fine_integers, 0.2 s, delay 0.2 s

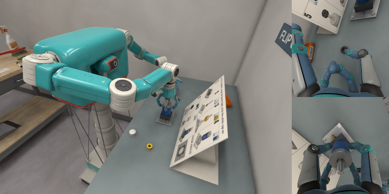R 425 80 950, 1 0 -100, -16 99 0, 57, tips 0 -35 123, 35 0 123, 0 36 124, -35 0 124. L 402 296 927, 65 -42 -64, -53 -85 1, 36, tips 0 25 123, 98 0 106, 0 -25 124, 17 0 79. Base. Camera 611 -556 1481, -36 73 -58, 90 44 0
42498,8010,94957,-2571,31198,-42,5733,0,-3505,12331,3520,0,12335,0,3568,12367,-3539,0,12362,40181,29586,92711,25372,-7175,11902,3627,0,2467,12323,9840,0,10614,0,-2500,12366,1723,0,7908,0,0,0

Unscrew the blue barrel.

42434,7942,94998,-3350,31134,-33,3194,0,-2645,12332,2716,0,12336,0,2646,12368,-2615,0,12363,40199,29580,92710,25373,-7177,11903,3636,0,2463,12327,9827,0,10580,0,-2512,12362,1714,0,7968,18,0,0
